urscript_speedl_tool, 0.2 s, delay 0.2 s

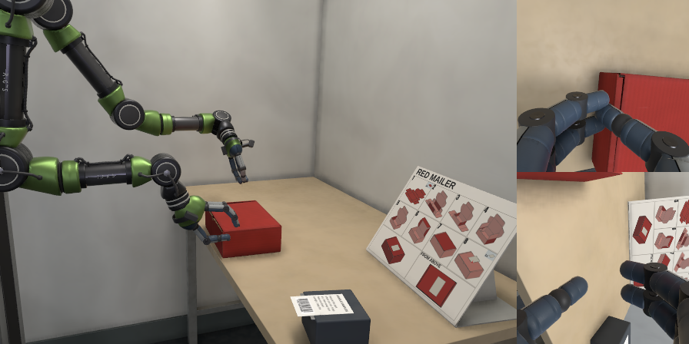R -67 423 1089, 85 48 21, 46 -88 11, 28, tips 0 -22 144, 12 23 145, -12 23 145. L -47 400 1530, 32 92 -22, 29 -31 -91, 0, tips 0 2 144, 12 -3 146, -12 -4 146. Base. Camera 553, 0 24 97, 100 -2 0

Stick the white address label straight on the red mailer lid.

speedl(in_tool([-0.218, -0.027, 0.029, -0.46, -0.07, 0.02]), a=5) # right
rq_move(190) # right
set_thumb([0.000, 0.000, 0.000]) # right
set_index([0.000, 0.000, 0.000]) # right
set_middle([0.000, 0.000, 0.000]) # right
speedl(in_tool([0.000, 0.000, 0.000, 0.00, 0.00, 0.00]), a=5) # left
rq_move(255) # left
set_thumb([0.000, 0.000, 0.000]) # left
set_index([0.000, 0.000, 0.000]) # left
set_middle([0.000, 0.000, 0.000]) # left
set_base([0.000, 0.000, 0.00])
